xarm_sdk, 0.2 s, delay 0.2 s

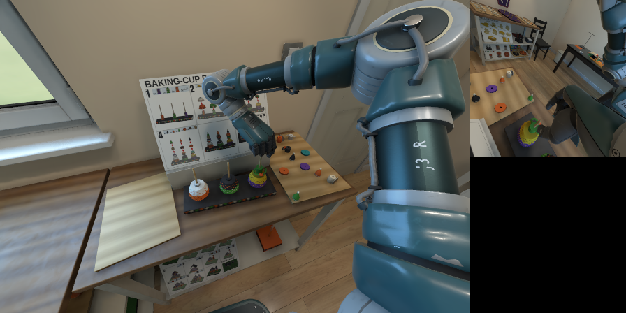R 472 -198 957, 6 -21 -98, -85 -53 6, 21, tips 15 21 125, 15 72 125, 7 43 74, -10 40 66, -22 39 60. Base. Head -14 43. Camera 134 -23 1281, 71 -18 -69, -25 -97 0
arm.set_servo_cartesian([472.5, -197.9, 957.0, 176.4, -12.2, -57.3])
arm.set_gripper_position(189)
arm.move_thumb(14.6, 21.4, 124.7)
arm.move_index(15.1, 72.4, 125.3)
arm.move_middle(6.6, 43.0, 73.5)
arm.move_ring(-10.1, 40.3, 66.2)
arm.move_little(-21.6, 39.4, 59.6)
base.move(0.0, 0.0, 0.0)
head.move(-14.4, 43.1)

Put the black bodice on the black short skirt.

arm.set_servo_cartesian([472.9, -198.6, 956.3, 176.4, -12.1, -57.3])
arm.move_thumb(14.8, 20.7, 124.1)
arm.move_index(15.1, 72.2, 125.3)
arm.move_middle(6.6, 43.3, 73.3)
arm.move_ring(-10.2, 40.3, 66.3)
arm.move_little(-21.4, 39.5, 59.6)
base.move(19.4, -44.3, 0.4)
